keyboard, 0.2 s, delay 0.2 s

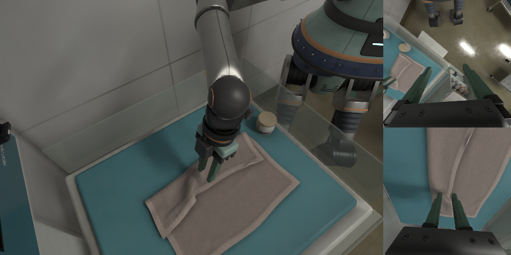R 1 505 229, -18 98 -12, 59 1 -81, 24. L 426 269 296, 0 100 0, 98 0 -21, 80. Camera 573, -5 81 58, 100 7 0

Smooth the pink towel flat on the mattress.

R> f2
